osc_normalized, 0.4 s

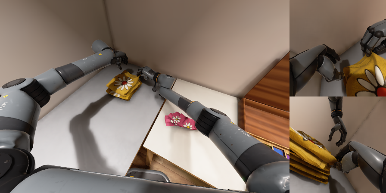R 730 109 850, 39 60 -70, 38 59 71, 1, tips 17 39 123, 24 56 125, 6 57 124, -13 51 121. L 758 230 914, 15 -3 -99, -93 34 -15, 41, tips 16 -18 123, 26 -76 125, 6 -76 125, -15 -76 121. Base. Camera 126 8 1372, 62 7 -78, 11 -99 0

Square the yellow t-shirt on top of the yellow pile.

[0.000, 0.000, 0.000, 0.000, 0.000, 0.000, 1.00, 0.000, 0.000, 0.000, 0.000, 0.000, 0.000, 0.000, 0.000, 0.000, 0.000, 0.000, 0.000, -0.132, 0.071, 0.022, -0.070, -0.120, 0.000, 0.14, 0.000, 0.000, 0.000, 0.000, 0.000, 0.000, 0.000, 0.000, 0.000, 0.000, 0.000, 0.000, 0.000, 0.000, 0.000]
